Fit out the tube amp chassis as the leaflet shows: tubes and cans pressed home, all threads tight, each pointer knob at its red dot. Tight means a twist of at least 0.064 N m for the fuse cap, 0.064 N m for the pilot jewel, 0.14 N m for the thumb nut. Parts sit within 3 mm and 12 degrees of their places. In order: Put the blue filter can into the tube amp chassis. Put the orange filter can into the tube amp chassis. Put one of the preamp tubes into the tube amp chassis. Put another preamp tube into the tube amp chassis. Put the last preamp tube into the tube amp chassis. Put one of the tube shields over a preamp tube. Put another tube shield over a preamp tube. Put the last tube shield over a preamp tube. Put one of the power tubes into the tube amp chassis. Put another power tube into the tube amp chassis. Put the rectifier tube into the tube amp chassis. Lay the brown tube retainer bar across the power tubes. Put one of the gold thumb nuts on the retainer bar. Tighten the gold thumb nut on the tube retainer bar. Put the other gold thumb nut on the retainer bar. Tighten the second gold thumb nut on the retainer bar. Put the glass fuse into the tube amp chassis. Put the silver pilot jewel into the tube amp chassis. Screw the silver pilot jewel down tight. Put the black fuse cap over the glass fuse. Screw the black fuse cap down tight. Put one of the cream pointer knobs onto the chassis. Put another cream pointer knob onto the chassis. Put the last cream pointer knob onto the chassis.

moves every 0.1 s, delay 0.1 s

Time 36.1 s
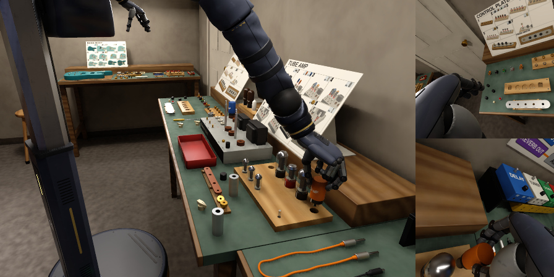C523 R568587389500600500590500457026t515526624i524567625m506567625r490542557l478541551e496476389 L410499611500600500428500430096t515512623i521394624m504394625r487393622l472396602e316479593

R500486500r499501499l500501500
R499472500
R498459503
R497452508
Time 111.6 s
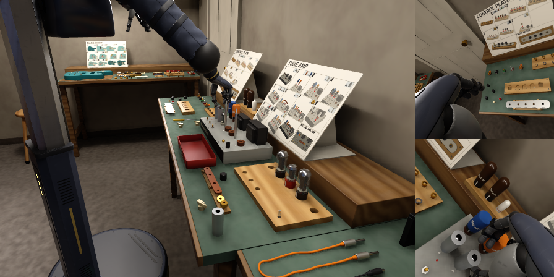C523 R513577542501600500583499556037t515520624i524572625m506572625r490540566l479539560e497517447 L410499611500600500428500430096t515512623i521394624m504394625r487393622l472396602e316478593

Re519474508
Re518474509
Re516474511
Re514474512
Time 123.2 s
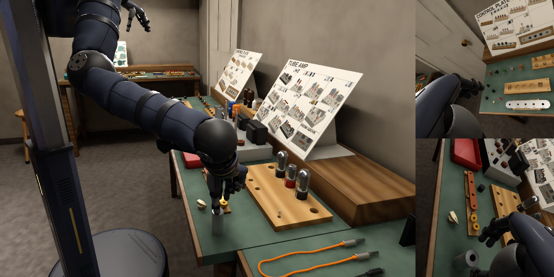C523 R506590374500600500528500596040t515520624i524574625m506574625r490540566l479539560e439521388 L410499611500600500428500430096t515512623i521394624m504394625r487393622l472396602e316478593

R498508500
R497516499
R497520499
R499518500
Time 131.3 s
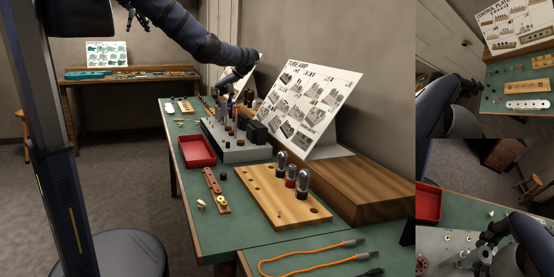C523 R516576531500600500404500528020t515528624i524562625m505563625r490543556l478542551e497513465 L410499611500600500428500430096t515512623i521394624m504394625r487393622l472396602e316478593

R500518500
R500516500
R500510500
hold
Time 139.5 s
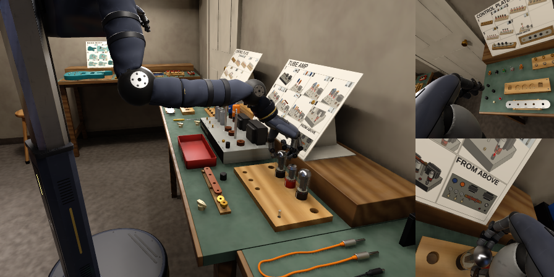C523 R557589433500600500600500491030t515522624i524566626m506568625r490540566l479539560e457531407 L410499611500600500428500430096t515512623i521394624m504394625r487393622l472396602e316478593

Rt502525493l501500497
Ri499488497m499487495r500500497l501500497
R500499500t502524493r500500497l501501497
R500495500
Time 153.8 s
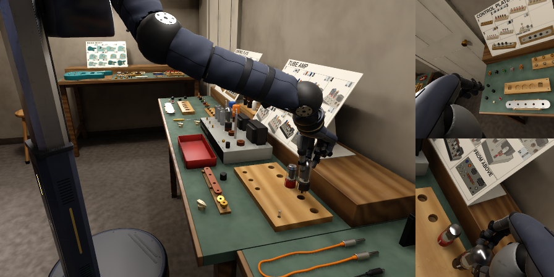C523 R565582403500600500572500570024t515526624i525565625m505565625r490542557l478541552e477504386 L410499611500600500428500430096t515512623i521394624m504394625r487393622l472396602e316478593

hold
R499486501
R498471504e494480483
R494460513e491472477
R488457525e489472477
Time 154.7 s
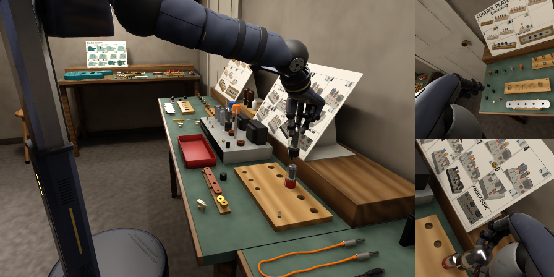C523 R558561418500600499572500570024t515526624i525565625m505565625r490542556l478542551e471490375 L410499611500600500428500430096t515512623i521394624m504394625r487393622l472396602e316478593

R478486550e504490498
R478486550
R478486551
R478485551501501500500
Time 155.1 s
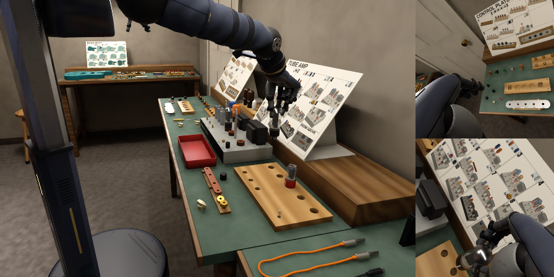C523 R549555440500600499571500570024t515526624i525565625m505565625r490542556l478542551e473486374 L410499611500600500428500430096t515512623i521394624m504394625r487393622l472396602e316478593

R479485551
R479486551
R479487551
R479487550
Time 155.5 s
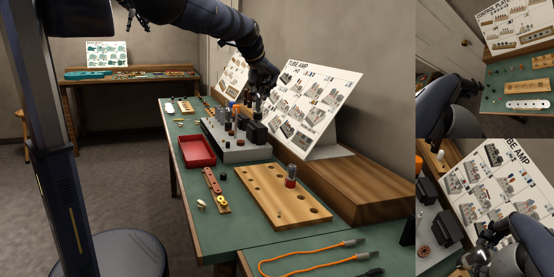C523 R539549462500600500572500569024t515526624i525565625m505565625r490542556l478542551e480486378 L410499611500600500428500430096t515512623i521394624m504394625r487393622l472396602e316478593

R480487547
R481488544e516525526
R481494545e508543532
R481501546
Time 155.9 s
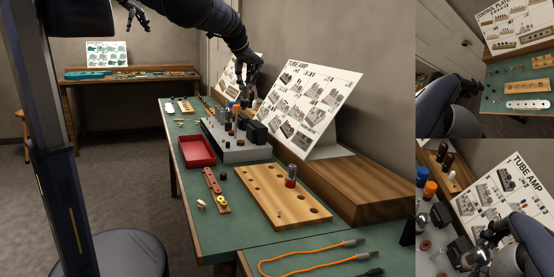C523 R531544482500600499572500569024t515526624i525565625m505565625r490542556l478542551e490490388 L410499611500600500428500430096t515512623i521394624m504394625r487393622l472396602e316478593

R484514538501500500500i496481493r500501500
R489531526
R494542513
R497545504
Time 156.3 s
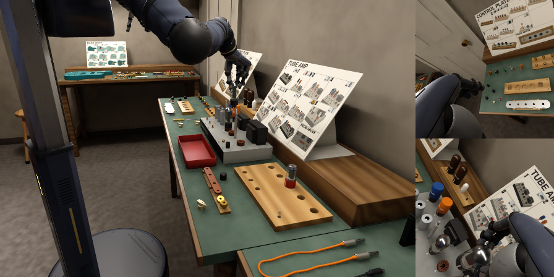C523 R524550498500600500572500569024t515526624i524565625m505565625r490543556l478542551e489508402 L410499611500600500428500430096t515512623i521394624m504394625r487393622l472396602e316478593

R499542499
R500535499
R500523499
R500509500
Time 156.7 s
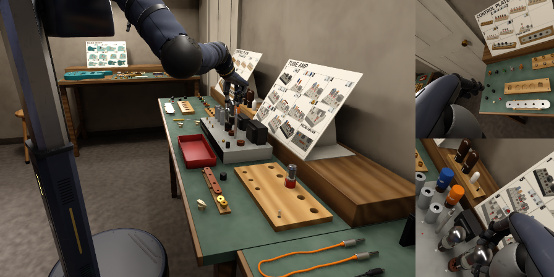C523 R523568499500600500572500569024t515526624i524565625m505565625r490543556l478542551e484515404 L410499611500600500428500430096t515512623i521394624m504394625r487393622l472396602e316478593

hold
hold
hold
hold
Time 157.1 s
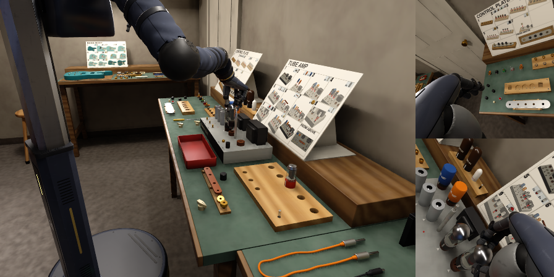C523 R523570499500600500572500569024t515526624i524565625m505565625r490543556l478542551e483516404 L410499611500600500428500430096t515512623i521394624m504394625r487393622l472396602e316478593

R501504500500499500500t502533487
R502508501500498500500
R501509501
R501507500500499500500
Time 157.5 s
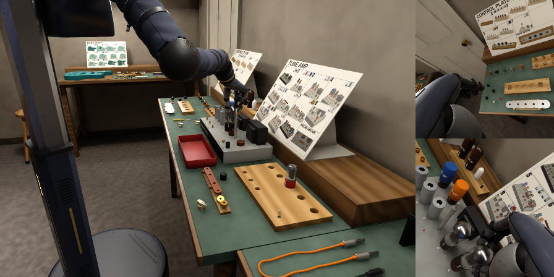C523 R524572499500600500571500570024t515526624i524565625m505565625r490543556l478542551e483516404 L410499611500600500428500430096t515512623i521394624m504394625r487393622l472396602e316478593

R500507500
R500507500
R500507500
R500505499
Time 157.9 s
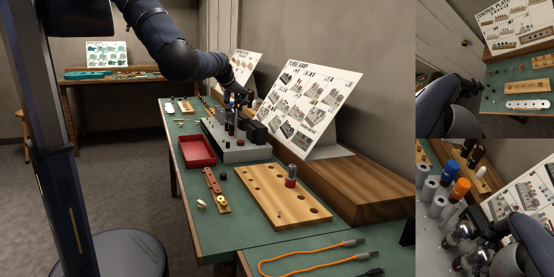C523 R524575499500600500571500571024t514526624i524565625m505565625r490543556l478542551e483517405 L409499611500600500428500430096t515512623i521394624m504394625r487393622l472396602e316478593

hold
hold
R500507499
R500511499
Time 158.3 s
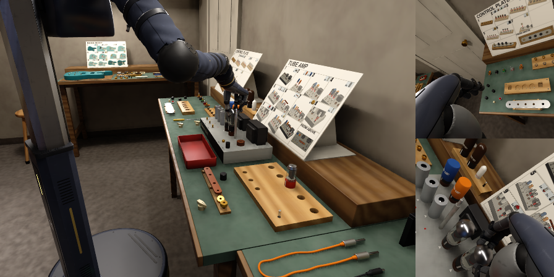C523 R524575499500600501571499571024t514526624i524565625m505565625r490543556l478542551e482517405 L410499611500600500428500430096t515512623i521394624m504394625r487393622l472396602e316478593

R499514499
R500516499
Rt505533487i498483494
hold
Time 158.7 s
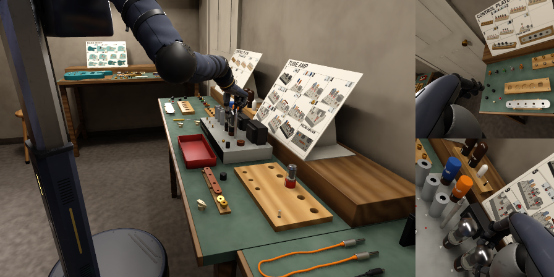C523 R524577500501600501571499571024t514525624i524564625m505564625r490543556l478542551e482518406 L409499611500600500428500430096t515512623i521394624m504394625r487393622l472396602e316478593

hold
hold
R500505499
R499500499t503526492i497488496m501488495
R500500499t501509498i499496499m500495498
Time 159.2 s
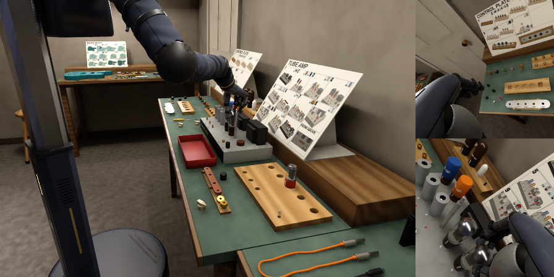C523 R524577499500600500571499571024t514525624i525565625m505564625r490543556l478542551e482518406 L409499611500600500428500430096t515512623i521394624m504394625r487393622l472396602e316478593

R500500499t500499500i500501500m500501500
Rt500498500i500502500m499502500
R499500500t500497500i500503500m500503500
Rt500496500i500503500m500504500
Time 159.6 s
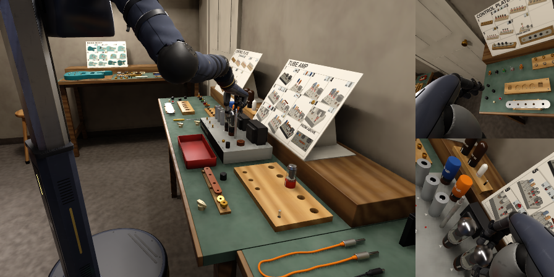C523 R524577499500600500571500571029t514523624i525567625m505567625r490543556l478542551e482518405 L410499611500600500428500430096t515512623i521394624m504394625r487393622l472396602e316478593

Rt500493500i500509500m501510500r500498504l500498504
Rt501496500i499507500m501508500r500499503l500499503
Rr500498507l501498506
Rr500500504l500500503
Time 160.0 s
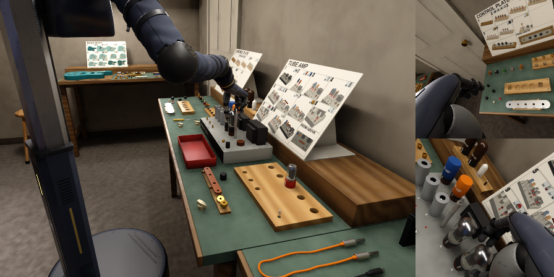C523 R524577499500600500571500571043t515517624i524575625m506576625r490542559l478541554e482518405 L410499611500600500428500430096t515512623i521394624m504394625r487393622l472396602e316478593

R500498500r500500504l500500503
R500490500r500500502l500500502
R500481500r500500502
R500477499
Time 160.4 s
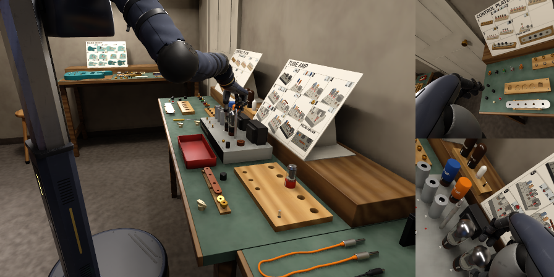C523 R524574499500600500571500571043t515517624i524575625m506576625r490541564l478540558e482517405 L410499611500600500428500430096t515512623i521394624m504394625r487393622l472396602e316478593

R500479499r500500502l500500501
R500487500r500499501
hold
Rl501499501
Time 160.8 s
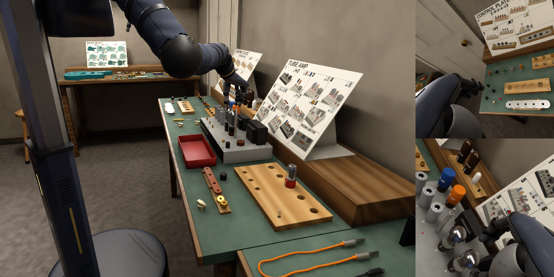C523 R523567499500600500571500571043t515517624i524575625m506576625r490541566l478540559e484514404 L410499611500600500428500430096t515512623i521394624m504394625r487393622l472396602e316478593

hold
R501499498500501500500
R504496491500506500500
R509494481500512500500
R515499467500520500500e492494485
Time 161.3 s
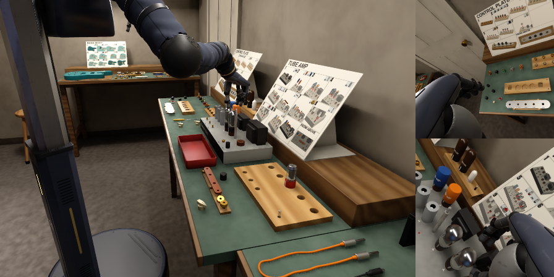C523 R525566497500600500575500566043t515517624i524575625m506576625r490540566l479539560e484514403 L410499611500600500428500430096t515512623i521394624m504394625r487393622l472396602e316478593

R520506457500527500500e487497483
R523510451499530500500
R523510450499531500500i500501500
R523510450500532500500
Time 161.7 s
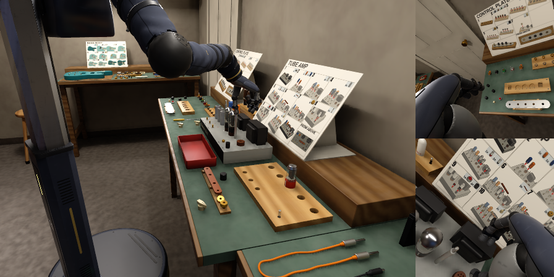C523 R534568478500600500594500533043t515517624i524575625m506576625r490540566l479539560e479513396 L410499611500600500428500430096t515512623i521394624m504394625r487393622l472396602e316478593

R523510450500532500500
R523510450499531500500
R523510450499531500500e492506502
R523511450499531500500e495506504
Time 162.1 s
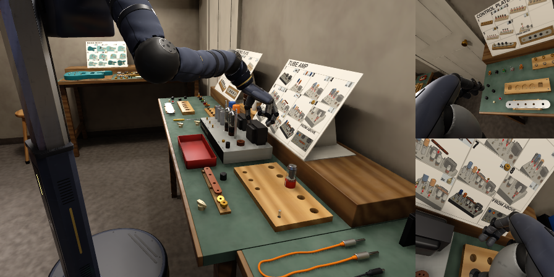C523 R544572457500600501599500487044t515517624i524576625m506576625r490540566l479539560e472515394 L410499611500600500428500430096t515512623i521394624m504394625r487393622l472396602e316478593

R523511450499531500500e498508507
R524510451499531500500e501509510
R524509451499531500500e505508513
R523510451499531500500e508506515
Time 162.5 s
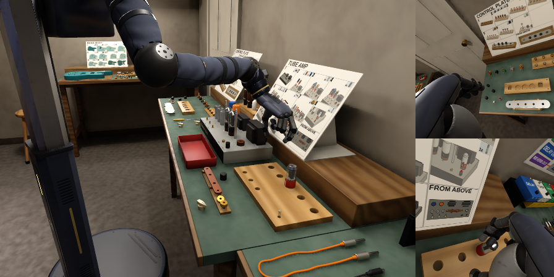C523 R554576436500600500583501445044t515517624i524576625m506576625r490540566l479539560e471518396 L410499611500600500428500430096t515512623i521394624m504394625r487393622l472396602e316478593

R521511454499529500500e511505516
R515515469500521500500e509505515
R508518484500511500500e506505512
R502512494
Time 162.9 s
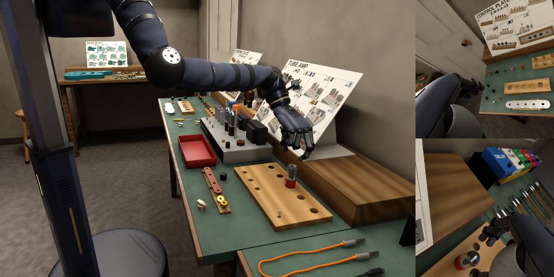C523 R561582420499600501558501419044t515517624i524576625m506576625r490540566l479539560e475520402 L410499611500600500428500430096t515512623i521394624m504394625r487393622l472396602e316478593

R500504499499501499500
hold
hold
R498509499
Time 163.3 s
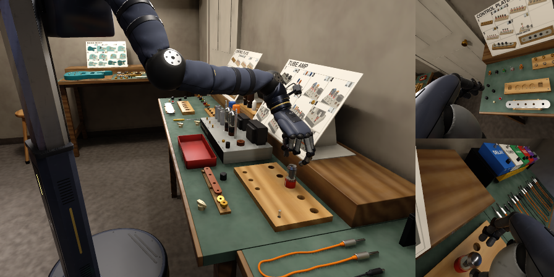C523 R562584419500600500557500418044t515517624i524576625m506576625r490540566l479539560e476521404 L410499611500600500428500430096t515512623i521394624m504394625r487393622l472396602e316478593

R497518498
R497522499
R499520500
R500512500
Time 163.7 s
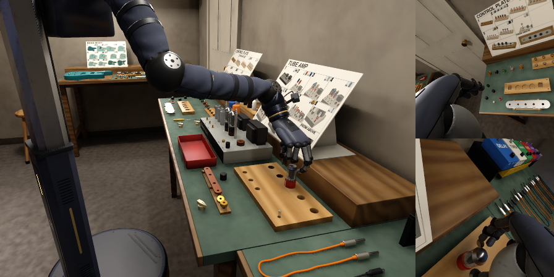C523 R561591418500600500557500418044t515517624i524576625m506576625r490540566l479539560e475523406 L410499611500600500428500430096t515512623i521394624m504394625r487393622l472396602e316478593

R500504500
hold
Rt500504501i500496500m500496500
Ri500495500m500495500
Rt500504500m500495500
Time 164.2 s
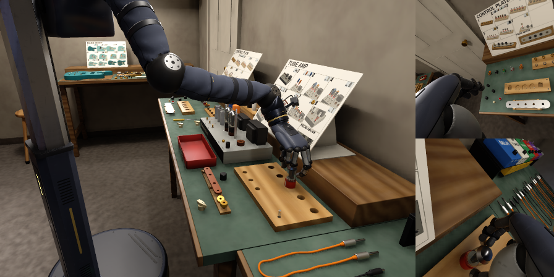C523 R561593418500600500557500418043t515518624i524576625m506576625r490540566l479539560e475524407 L410499611500600500428500430096t515512623i521394624m504394625r487393622l472396602e316478593

Rt500505500i500495500m500495500
Rt500505500i500495500m501495500
Ri500495500m501495500
Rt500505500i500495500m500495500
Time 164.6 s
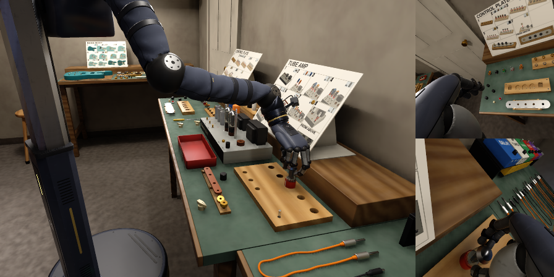C523 R561593418500600500557500418030t515524625i524569625m506569626r490540566l479539560e475524407 L410499611500600500428500430096t515512623i521394624m504394625r487393622l472396602e316478593

Rt500505500i500495500m500495500
Rt500501500i500495500m500499500
Rt500507498i499497499m500496498
Rt502521493i499492497m499491495r500500498l500500498
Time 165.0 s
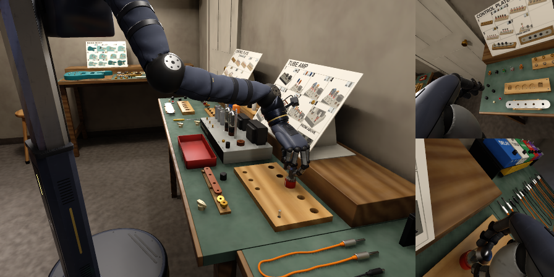C523 R561593418500600500557500418024t515526625i524565626m507565626r490540566l479539560e475524407 L410499611500600500428500430096t515512623i521394624m504394625r487393622l472396602e316478593

Rt503533487i498487495m499485493r500500497
Rt503534486i498485494m499484493l501500497
R500499500i497484494r500500497l501501497
R500495500r500500497
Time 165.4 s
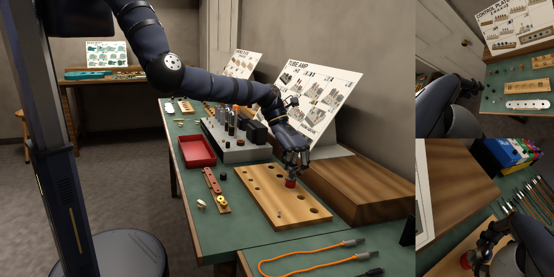C523 R561593418500600500557500418020t516529624i524564625m506564625r490540563l479539558e475524407 L410499611500600500428500430096t515512623i521394624m504394625r487393622l472396602e316478593

R500491500l500500498
R500489500m500484493r500500497l500500498
R500489500
R500487500r500501497l500501498
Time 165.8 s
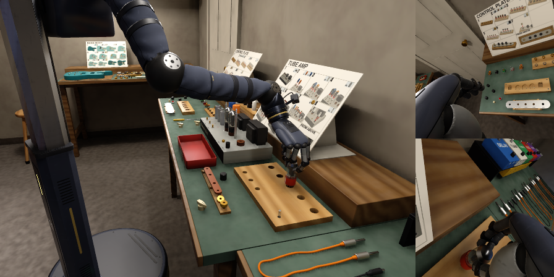C523 R561590418500600500557500418020t516529624i523564625m506564625r491540560l479540555e475523406 L410499611500600500428500430096t515512623i521394624m504394625r487393622l472396602e316478593

R500487500
R500492500
R500497500r499501499l500501498
hold
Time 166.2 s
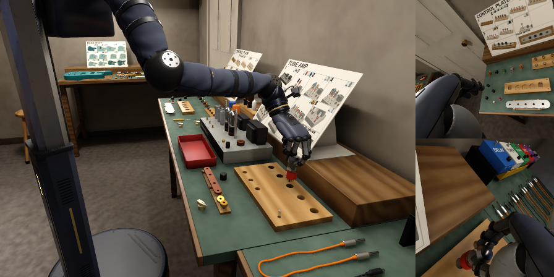C523 R561586418500600500557500418020t516529624i523564625m506564625r491541557l479540553e474522404 L410499611500600500428500430096t515512623i521394624m504394625r487393622l472396602e316478593

hold
R493496514t502532487r500501499
R485491529e496504503
R479489538e495506506
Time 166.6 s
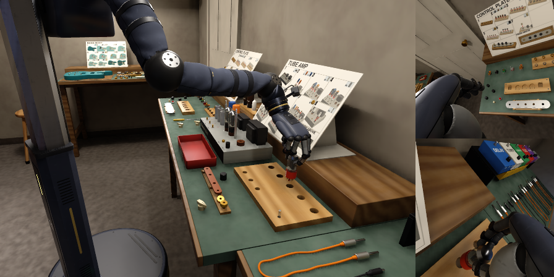C523 R560585420500600500557500418020t516529624i523564625m506564625r490542557l478541551e474523405 L410499611500600500428500430096t515512623i521394624m504394625r487393622l472396602e316478593

R476488542e495509510
R475488544e495511514
R476487543e497510517
R476488544e498510519
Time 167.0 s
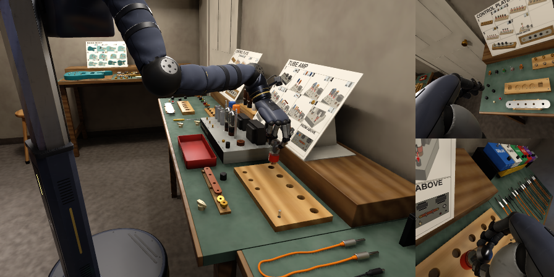C523 R550580438500600500557499418020t516529624i523564625m506564625r490542556l478541551e472526408 L410499611500600500428500430096t515512623i521394624m504394625r487393622l472396602e316478593

R476488544501501500500e499511522
R476488544e499511524
R476488543500501501500e500510526
R476488543e501509528
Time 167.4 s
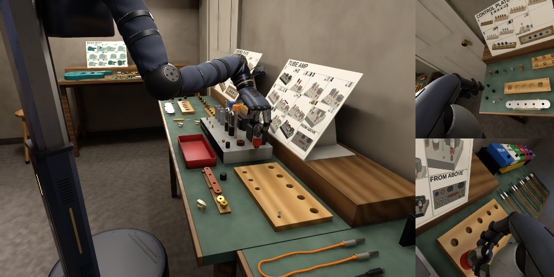C523 R539575456501600500556500417020t516529624i523564625m506564625r490542556l478541551e471531417 L410499611500600500428500430096t515512623i521394624m504394625r487393622l472396602e316478593

R478490541
R485500529
R492510515
R497510505
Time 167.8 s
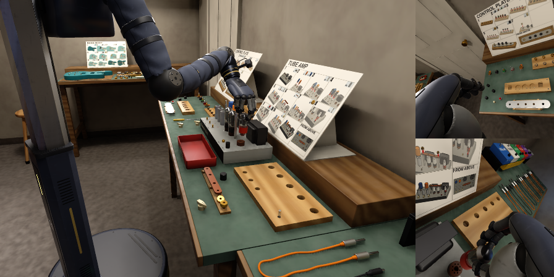C523 R530571473500600500555500417020t516529624i523564625m506564625r490542556l478541551e470534428 L410499611500600500428500430096t515512623i521394624m504394625r487393622l472396602e316478593

Rt501532487r500501500
R500500499
hold
hold
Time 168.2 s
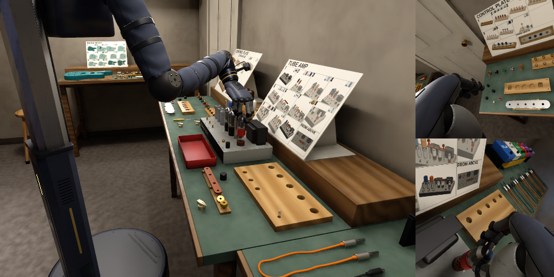C523 R530574474500600500555500417020t515529624i523564625m506564625r490543556l478541551e469535429 L410499611500600500428500430096t515512623i521394624m504394625r487393622l472396602e316478593

R500503500
R501507500
R500508500
R500506500
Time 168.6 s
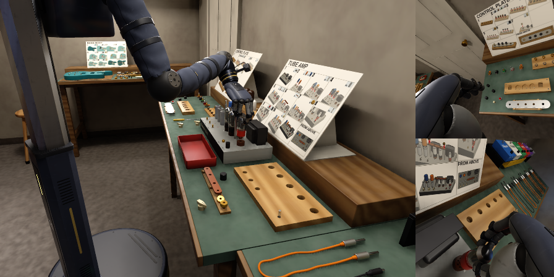C523 R530575474500600500555500417020t515529624i523564625m506564625r490543556l478541551e469535430 L410499611500600500428500430096t515512623i521394624m504394625r487393622l472396602e316478593

R500505500
R500505501
R499506501
R500506500
